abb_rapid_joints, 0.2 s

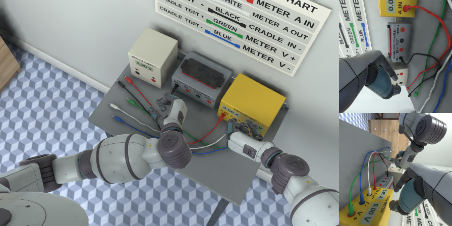R joints 103 66 -114 110 5 13 -2, 690 -191 154, 81 31 -50, -33 94 5, 16, tips 21 33 153, 23 83 155, 8 55 93. L joints 42 13 -51 110 -41 -105 4, 633 90 102, 16 82 -55, -98 17 -4, 5, tips 21 -40 153, 23 -77 155, 8 -54 93. Torso joints 510. Base. Camera 156 -221 1290, 36 20 -91, 49 -87 0
T_ROB_R: MoveAbsJ [102.8,65.6,-113.8,109.9,5.3,13.2,-2.4], vmax, fine, tool0;
T_ROB_R: g_MoveTo 15.8;
T_ROB_R: Set_thumb [21.3,32.6,153.0];
T_ROB_R: Set_index [23.0,83.0,155.0];
T_ROB_R: Set_middle [8.4,54.8,93.3];
T_ROB_L: MoveAbsJ [42.1,12.9,-51.1,110.2,-40.7,-104.8,4.5], vmax, fine, tool0;
T_ROB_L: g_MoveTo 5.1;
T_ROB_L: Set_thumb [21.0,-40.1,153.4];
T_ROB_L: Set_index [23.5,-76.9,155.1];
T_ROB_L: Set_middle [8.4,-54.3,93.2];
Set_torso [509.8];
Set_base [0.0,0.0,0.0];

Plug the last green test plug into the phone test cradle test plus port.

T_ROB_R: MoveAbsJ [102.7,65.6,-113.8,109.8,5.4,13.2,-2.5], vmax, fine, tool0;
T_ROB_R: g_MoveTo 16.2;
T_ROB_R: Set_thumb [21.5,32.9,153.0];
T_ROB_R: Set_index [22.1,83.4,155.0];
T_ROB_R: Set_middle [8.6,54.2,92.6];
T_ROB_L: MoveAbsJ [39.4,12.8,-48.3,110.1,-43.1,-102.0,3.2], vmax, fine, tool0;
T_ROB_L: g_MoveTo 5.6;
T_ROB_L: Set_thumb [21.0,-39.7,153.5];
T_ROB_L: Set_index [23.4,-77.2,155.1];
T_ROB_L: Set_middle [8.3,-54.3,93.3];
Set_base [0.1,0.1,0.0];
